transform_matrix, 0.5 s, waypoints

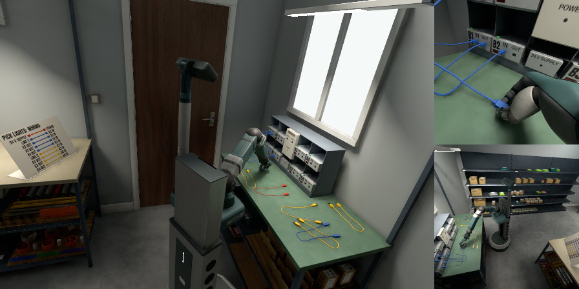R 750 238 16, 12 47 -88, 96 -29 -2, 5, tips 15 30 124, 16 57 126, 7 43 67. Base. Camera -661 -653 918, 64 64 -41, 74 -67 10
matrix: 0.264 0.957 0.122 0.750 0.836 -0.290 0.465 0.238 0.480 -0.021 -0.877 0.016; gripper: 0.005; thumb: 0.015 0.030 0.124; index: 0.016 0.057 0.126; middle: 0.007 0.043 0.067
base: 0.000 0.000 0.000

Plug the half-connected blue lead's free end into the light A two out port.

matrix: 0.145 0.988 0.046 0.751 0.925 -0.152 0.349 0.239 0.352 -0.008 -0.936 0.016; gripper: 0.000; thumb: 0.016 0.038 0.122; index: 0.017 0.051 0.124
